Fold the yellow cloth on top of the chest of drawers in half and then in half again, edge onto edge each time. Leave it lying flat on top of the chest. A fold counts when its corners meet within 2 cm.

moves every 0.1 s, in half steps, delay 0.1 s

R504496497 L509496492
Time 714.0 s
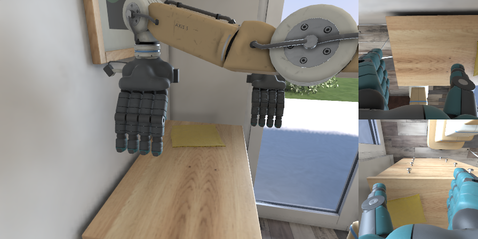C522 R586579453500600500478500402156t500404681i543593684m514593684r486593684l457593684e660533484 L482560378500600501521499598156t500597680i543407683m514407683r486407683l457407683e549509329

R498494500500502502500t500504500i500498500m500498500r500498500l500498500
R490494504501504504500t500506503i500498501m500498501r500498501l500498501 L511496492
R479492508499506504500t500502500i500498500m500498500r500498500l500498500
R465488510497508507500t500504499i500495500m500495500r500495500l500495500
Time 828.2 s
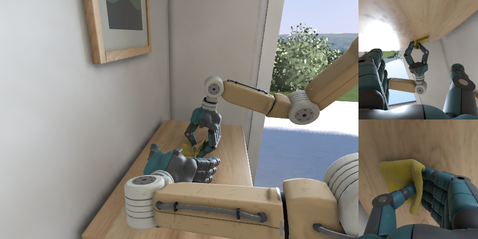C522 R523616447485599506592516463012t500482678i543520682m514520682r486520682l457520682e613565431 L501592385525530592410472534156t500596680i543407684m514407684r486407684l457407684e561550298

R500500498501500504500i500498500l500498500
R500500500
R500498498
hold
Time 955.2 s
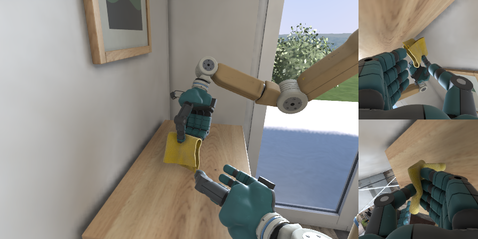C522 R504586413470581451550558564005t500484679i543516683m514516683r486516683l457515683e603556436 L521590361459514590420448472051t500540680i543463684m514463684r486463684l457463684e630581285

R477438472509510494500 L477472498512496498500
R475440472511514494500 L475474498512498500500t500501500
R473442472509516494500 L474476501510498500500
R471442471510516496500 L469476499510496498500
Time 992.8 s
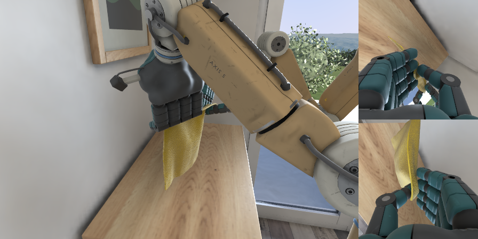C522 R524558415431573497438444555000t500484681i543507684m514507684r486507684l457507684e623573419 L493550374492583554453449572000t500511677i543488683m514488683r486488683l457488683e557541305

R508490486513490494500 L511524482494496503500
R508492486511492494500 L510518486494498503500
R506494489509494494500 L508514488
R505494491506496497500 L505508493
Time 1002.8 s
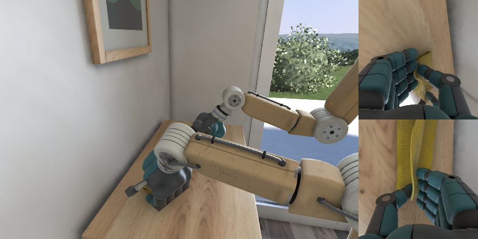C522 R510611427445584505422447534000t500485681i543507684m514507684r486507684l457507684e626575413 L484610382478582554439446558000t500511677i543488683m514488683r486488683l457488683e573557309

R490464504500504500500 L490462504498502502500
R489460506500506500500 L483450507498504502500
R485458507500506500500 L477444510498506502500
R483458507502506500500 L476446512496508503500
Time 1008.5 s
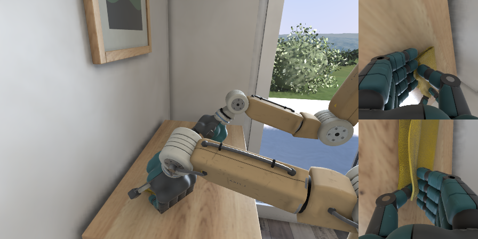C522 R511613427442581506424443532000t500485681i543507684m514507684r486507684l457507684e630577411 L487611380479579557444443559000t500511677i543488683m514488683r486488683l457488683e577560307

L507496495
R502496498 L506498497
hold
hold
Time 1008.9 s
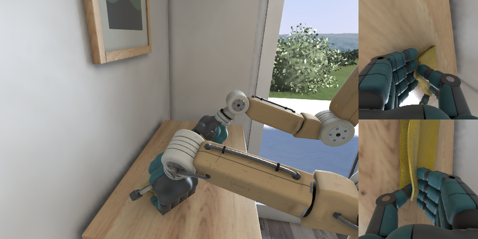C522 R512613427442581506424443532000t500485681i543507684m514507684r486507684l457507684e630577411 L488611380479579558444442560000t500511677i543488683m514488683r486488683l457488683e578561306

hold
R503496495t500510496i500496498m500496498r500496498l500496498 L505494495500502498500t500498500
R505498495500500498500t500507498i500499499m500499499r500499499l500500499 L507490495498504498500t500503501i500499500m500499500r500499500l500499500
R507498495499500494500t500498499i500508499m500508499r500508499l500508499 L509490492498506500500t500509503i500495501m500495501r500495501l500495501
R507496495496500490500t500501500i500504500m500504500r500504500l500504500 L511492494
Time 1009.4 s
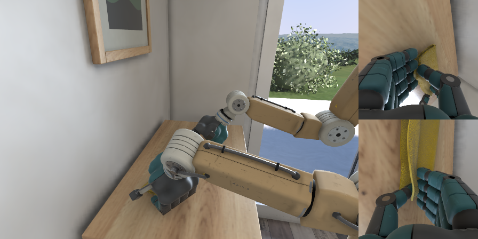C522 R512613427442581506424444532000t500485681i543507684m514507684r486507684l457507684e630577411 L489610379481580557445443561000t500511678i543488683m514488683r486488683l457488683e578561306

R511492494496500489500t500494500i500508500m500509500r500509500l500508500 L513492492500504500500t500513503i500492501m500492501r500491501l500492501
R515490491496500489500t500497500i500503500m500504500r500504500l500503500 L517490491502506500500t500505501i500497500m500497500r500497500l500497500
R518484487494500489500t500493500i500508500m500508500r500508500l500508500 L522486488t500508500i500494500m500494500r500494500l500494500
R522480484494498487500t500498500i500502500m500502500r500502500l500502500 L524486486500504500500t500503500i500499500m500499500r500499500l500499500
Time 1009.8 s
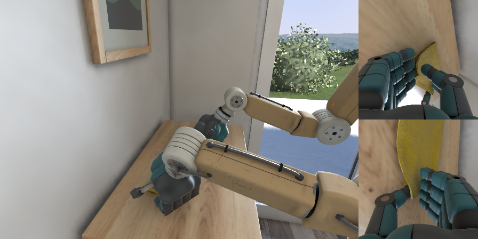C522 R514613426449586504420451534007t500482681i543515684m514515684r486515684l457515684e628576412 L491609378483580558447443563014t500521680i543481684m514481684r486481684l457481684e579562305

R516476489496496489500t500493500i500506500m500506500r500506500l500506500 L520482488t500507500i500494500m500494500r500494500l500494500
R510470490496492490500t500497500i500502500m500502500r500502500l500502500 L516476489504500497500t500503500i500498500m500498500r500498500l500498500
R504448487496484487500t500492500i500507500m500507500r500507500l500507500 L525458481511496494500t500506500i500495500m500495500r500495500l500495500
R499422484497472484500t500498500i500502500m500502500r500502500l500502500 L539442469521492490500t500502500i500498500m500498500r500498500l500498500
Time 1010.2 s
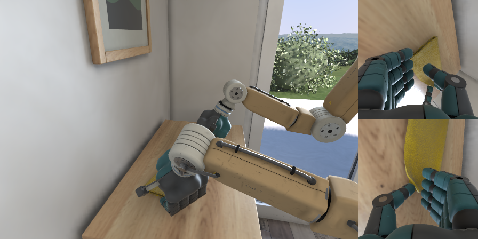C522 R517608424455590499415458533017t500477681i543520684m514520684r486520684l457520684e625574415 L495605376484579559448442563024t500526680i543476684m514476684r486476684l457476684e582565304

R474402478506462489500t500493500i500506500m500506500r500506500l500506500 L551436457538484487500t500505500i500496500m500496500r500496500l500496500
R449402476516454497500t500498500i500501500m500501500r500501500l500501500 L564442448554478483500t500502500i500498500m500498500r500498500l500498500
R439418476524444496500t500493500i500507500m500507500r500507500l500507500 L580466437561478475500t500504500i500496500m500496500r500496500l500496500
R448446481527438491500t500498500i500502500m500502500r500502500l500502500 L590490434562482471500t500502500i500498500m500498500r500498500l500498500
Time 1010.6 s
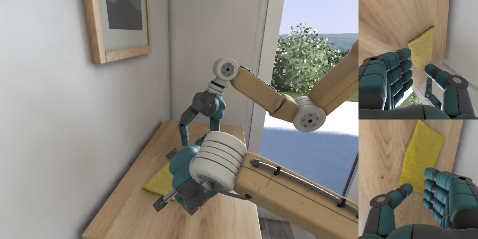C522 R511590420463593492407464508026t500473681i543525684m514525684r486525684l457525684e609566421 L506593368482563575436435540031t500530680i543473684m514473684r486473684l457473684e594573292

R456472483527434489500t500493500i500506500m500506500r500506500l500506500 L589508428562482471500t500503500i500497500m500497500r500497500l500497500
R467492483524434488500t500498500i500501500m500501500r500501500l500501500 L581512427556482474500
R477508482522434484500t500493500i500506500m500506500r500506500l500506500 L558508439542486483500t500503500i500498500m500498500r500498500l500498500
R483516483521434482500t500498500i500501500m500501500r500501500l500501500 L534504460525490492500
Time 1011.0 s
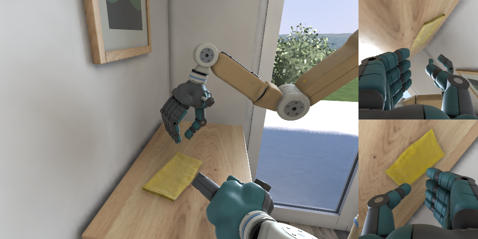C522 R501584416475597495413475456036t500468681i543530684m514530684r486530684l457530684e593555418 L524592353480530593420441502037t500532681i543470684m514470684r486470684l457470684e618580272

R491526481517436481500t500493500i500506500m500506500r500506500l500506500 L513502481513494496500
R497528480515442481500t500498500i500501500m500501500r500501500l500501500
R502522486510456486500t500493500i500506500m500506500r500506500l500506500
R505512491507472493500t500490500i500509500m500509500r500509500l500509500
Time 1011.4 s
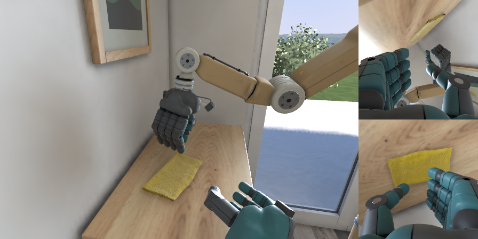C522 R499590412492600500442495419045t500463681i543534684m514534684r486534684l457534684e584547412 L528593347476520595417445491040t500534681i543469684m514469684r486469684l457469684e625580268

L506496499
R506498499500498500500
hold
hold
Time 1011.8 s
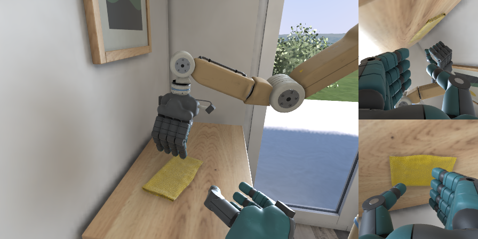C522 R499592411496600501453499412061t500456681i543542684m514542684r486542684l457542684e583546410 L528593347476520595417445491040t500535681i543469684m514469684r486469684l457469684e626580267

hold
hold
L503496504
R505496503 L501498506
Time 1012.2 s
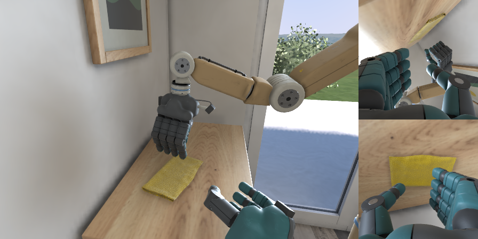C522 R499592411496600501453499412063t500454681i543543684m514543684r486543684l457543684e582546410 L528593347476520595417445491040t500535681i543469684m514469684r486469684l457469684e625580267

hold
R503496504
hold
hold
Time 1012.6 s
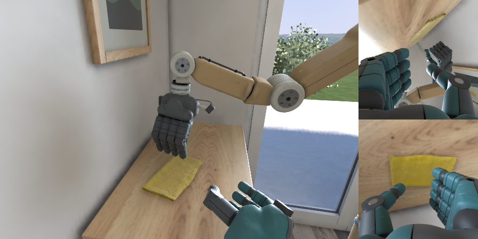C522 R499592411496600501453499412063t500454681i543543684m514543684r486543684l457543684e582546411 L528593348476520595417445491040t500535681i543469684m514469684r486469684l457469684e625580268

R504506497t500496500i500504500m500504500r500504500l500504500
R501520496
R501536492495500497500
R498548490491500493500
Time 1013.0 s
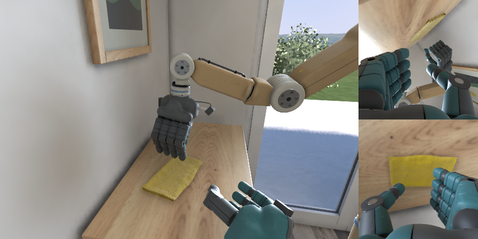C522 R499593411496600501453499412066t500453681i543544684m514544684r486544684l457544684e583546410 L528593348476520595417445491040t500535681i543469684m514469684r486469684l457469684e625580268

R499556492
R501556492
R503550491 L504496501
R503544495
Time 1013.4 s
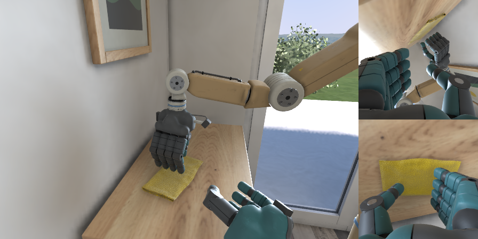C522 R498606408499600497453497412069t500451681i543546684m514546684r486546684l457546684e582545409 L527593348476520595417445491040t500535681i543469684m514469684r486469684l457469684e625580268

R504536499
R502526502
R502518502
R504510499
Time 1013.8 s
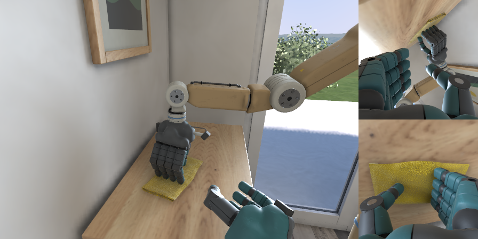C522 R498615408499600497453497412070t500451681i543546684m514546684r486546684l457546684e582545408 L528593348476520595417445491040t500535681i543469684m514469684r486469684l457469684e625580268

R504510499
R504508501
Rt500500499
hold
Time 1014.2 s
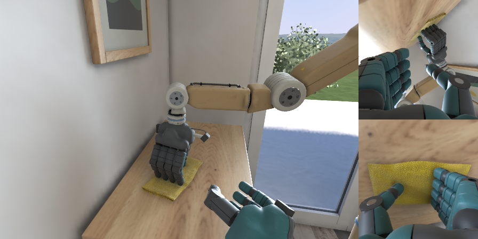C522 R498616408499600498453498412070t500450681i543546684m514546684r486546684l457546684e581544408 L528593348476520595417445491040t500535681i543469684m514469684r486469684l457469684e625580268

Ri500500499m500500499r500500499l500500499
R509504503
R511502506t500500501
R517502513498502500500
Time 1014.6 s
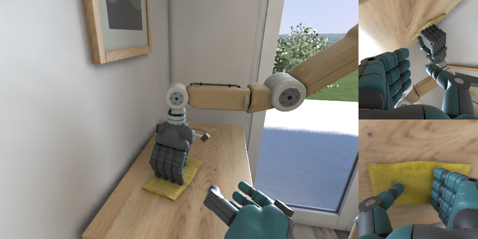C522 R498616408499600498453498412070t500450680i543546683m514546683r486546683l457546683e581545408 L528593348476520595417445491040t500535681i543469684m514469684r486469684l457469684e625580268

R526504520498504500500t500500501
R533504527498510500500l500500501
R538504532498518500500t500498501i500500501m500500501r500500501
R541504536498526498500
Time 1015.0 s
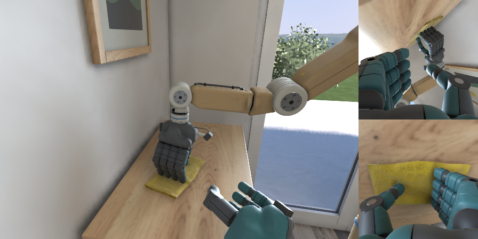C522 R501616411498600498449497414068t500453680i543546683m514546683r486546683l457546683e585549410 L528593348476520595417445491040t500535681i543469684m514469684r486469684l457469684e625580268

R541504538498532498500t500497501
R541504540498538498500
R543506539500542498500t500496501
R540506534500540500500
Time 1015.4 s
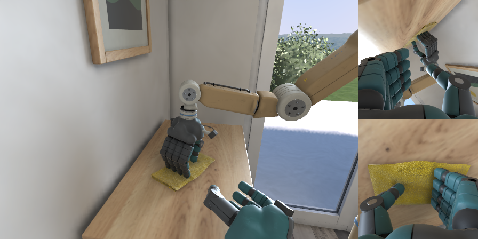C522 R508615418498600498431497427069t500452680i543547684m514547684r486547684l457547684e592555414 L528593348476520595417445491040t500535681i543469684m514469684r486469684l457469684e625580268

R535504528498534500500
R526506522498526498500
R517506513498516498500t500496501
Rt500496500
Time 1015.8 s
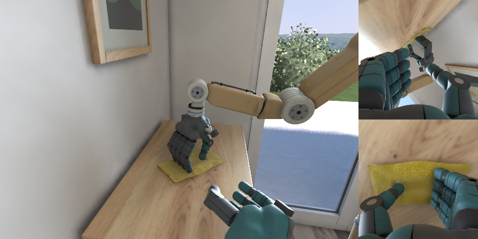C522 R514615424497600499415497447069t500451681i543547684m514547684r486547684l457547684e597559418 L528593348476520595417445491040t500535681i543469684m514469684r486469684l457469684e625580268

R511506502
Rt500496500
hold
Rt500496500
R511504504500504500500
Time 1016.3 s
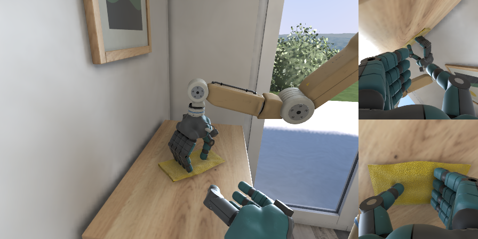C522 R514615425498600499414497449070t500451680i543546684m514546684r486546684l457546684e598559418 L528593348476520595417445491040t500535681i543469684m514469684r486469684l457469684e625580268

R514504508500510500500
R520504513498518500500
R528502520498526500500
R535504526498536500500
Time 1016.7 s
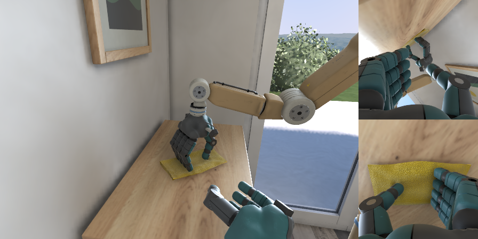C522 R516615426498600499409497458070t500450680i543546684m514546684r486546684l457546684e599560419 L528593348476520595417445491040t500535681i543469684m514469684r486469684l457469684e625580268

R540504530498542502500m500500499r500500499
R544502531500544500500
R548502532500546500500
R550504530498544500500
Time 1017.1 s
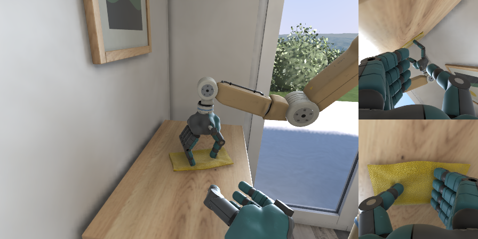C522 R524615432497600500401497487070t500450680i543546684m514546684r486546684l457546684e606563423 L528593348476520595417445491040t500535681i543469684m514469684r486469684l457469684e625580268

R549502526498538500500
R551502524500532498500
R550502522500526500500
R550502518500518500500t500498501
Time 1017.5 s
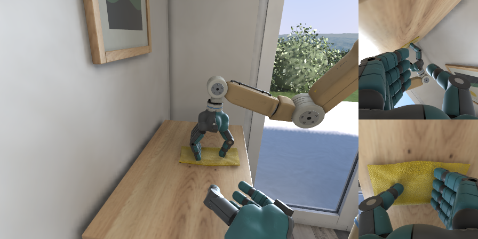C522 R532615437497600501401497512070t500450680i543546684m514546683r486546683l457546684e614567427 L528593348476520595417445491040t500535681i543469684m514469684r486469684l457469684e625580268

R551502513500510500500
R548502510
R546502508
R541502505
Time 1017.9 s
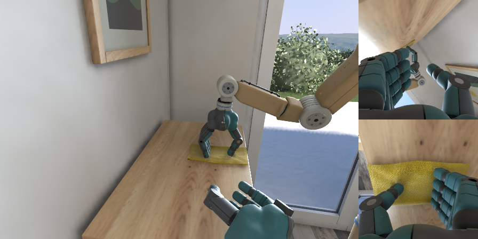C522 R543615441496600501402496521070t500450681i543546684m514546683r486546683l457546684e623570430 L528593348476520595417445491040t500535681i543469684m514469684r486469684l457469684e625580268

R539504501
R536502500
R534502498t500498500
R524502498
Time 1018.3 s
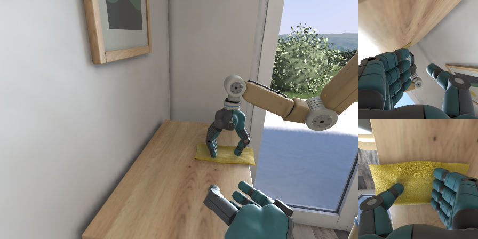C522 R550615441497600501402496521070t500450681i543546684m514546683r486546683l457546684e630571431 L528593348476520595417445491040t500535681i543469684m514469684r486469684l457469684e625580268

R518502497
hold
hold
hold
hold
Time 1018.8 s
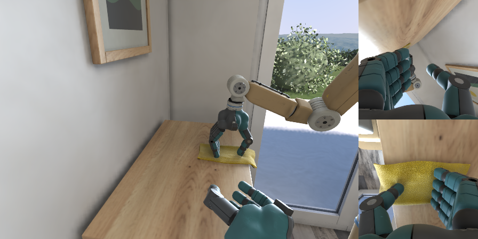C522 R552615441497600501402497521070t500451680i543546683m514546683r486546683l457546684e632572431 L528593348476520595417445491040t500535681i543469684m514469684r486469684l457469684e625580268

R510502498
R514502498
R516502497
R515502495
R513498496
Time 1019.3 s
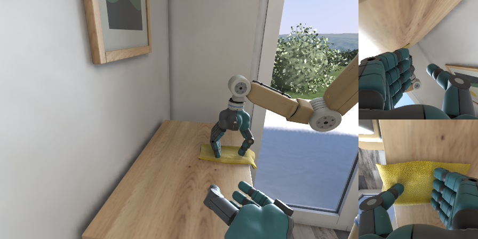C522 R553615441497600501402497521070t500451680i543546683m514546683r486546683l457546683e634573431 L528593348476520595417445491040t500535681i543469684m514469684r486469684l457469684e625580268

R510496496
R506488499498500502500
R508480499497500507500
R512464500491500520500t500499500
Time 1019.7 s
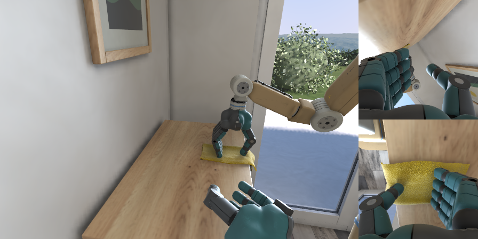C522 R555614440496600500402496521070t500450681i543546683m514546683r486546683l457546684e635573432 L528593348476520595417445491040t500535681i543469684m514469684r486469684l457469684e625580268

R520452501485498533500t500501500
R532454498479494544500
R540466495478490547500t500502500i500499500m500499500r500499500l500499500
R541476493477490545500t500503500
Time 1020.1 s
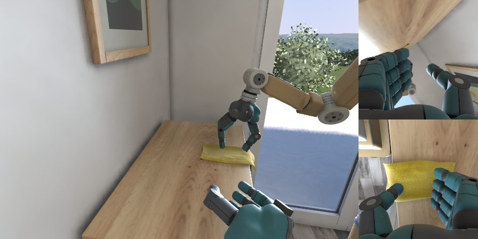C522 R558606440475596491405477520071t500449681i543546683m514546683r486546683l457546683e653569445 L528593348476520595417445491040t500535681i543469684m514469684r486469684l457469684e625580268

R537480492479490542500t500502500
R539482491483488542500t500501500
R541484489487488543500
R545488488491490544500
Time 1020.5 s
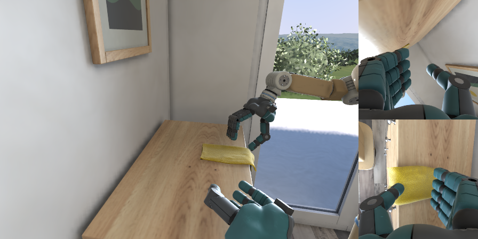C522 R566602439448582476415451517069t500451681i543546684m514546684r486546684l457546684e682554458 L528593348476520595417445491040t500535681i543469684m514469684r486469684l457469684e625580268

R545492490493490542500
R541496493496492537500
R536500496500494533500
R530504495499494527500t500501500i500499500m500499500r500499500l500499500
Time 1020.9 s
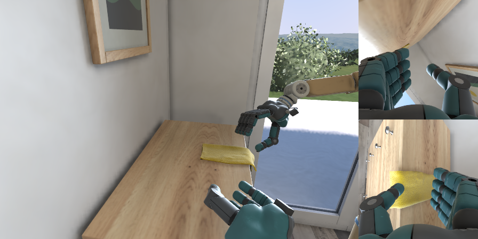C522 R573600437430564468429431514068t500451681i543546684m514546684r486546684l457546684e702542457 L528593348476520595417445491040t500535681i543469684m514469684r486469684l457469684e624580268

R527506493500494522500
R525504494502496522500
R525504494502498522500
R527508493502498522500
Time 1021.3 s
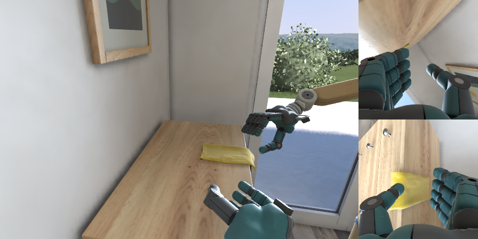C522 R580601436420548464445417511068t500451681i543545684m514545684r486545684l457545684e710541451 L528593348476520595417445491040t500535681i543469684m514469684r486469684l457469684e624580268

R525510494504498524500
R525514494506500523500t500501500i500499500m500499500r500499500l500499500
R525520494506504523500
R527528493508508525500
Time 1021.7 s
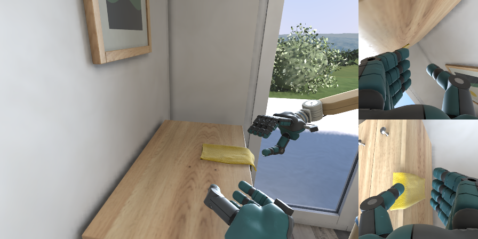C522 R586604435413535465460409508067t500452681i543545684m514545684r486545684l457545684e715545442 L528593348476520595417445491040t500535681i543469684m514469684r486469684l457469684e624580268

R525534494511510527500
R521542492508510525500t500501500
R513546496508510523500
R508542497507510519500
